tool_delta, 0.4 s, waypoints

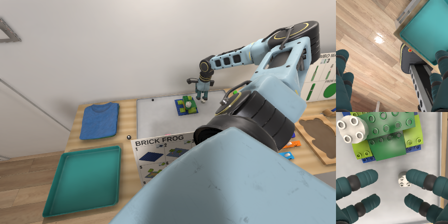R 191 587 527, -1 100 -1, 6 1 100, 30, tips 19 -23 109, 19 23 109, -19 23 109, -19 -23 109. L -528 306 -56, 0 100 0, 67 0 74, 112, tips 19 66 131, 19 -66 131, -19 -66 131, -19 66 131. Base. Head -48 55. Camera 676, 0 82 57, 100 0 0

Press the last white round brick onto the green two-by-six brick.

R458530551499499496501t500500500i500500500m500500500r500500500 L501500501500500500500 B500500500
